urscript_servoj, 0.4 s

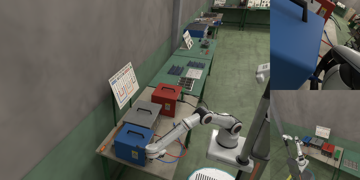R joints -49 52 68 -62 109 119, 553 371 65, 13 -3 -99, -8 -100 2, 0, tips 25 50 154, 26 79 157, 9 64 89, -14 61 80, -31 59 72. Torso joints 559. Base. Camera 198 1335 1318, 39 -76 -52, -90 -44 -3
servoj([-0.8520, 0.9040, 1.1800, -1.0791, 1.8952, 2.0688])
rq_move(255)
set_thumb([0.025, 0.050, 0.154])
set_index([0.026, 0.079, 0.157])
set_middle([0.009, 0.064, 0.089])
set_ring([-0.014, 0.061, 0.080])
set_little([-0.031, 0.059, 0.072])
set_torso([0.559])
set_base([0.000, 0.000, 0.0000])

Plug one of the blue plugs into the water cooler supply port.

servoj([-0.8410, 0.9228, 1.1435, -1.0921, 1.9083, 2.0461])
set_thumb([0.028, 0.070, 0.144])
set_index([0.030, 0.059, 0.144])
set_middle([0.009, 0.064, 0.090])
set_ring([-0.014, 0.061, 0.079])
set_little([-0.030, 0.059, 0.072])
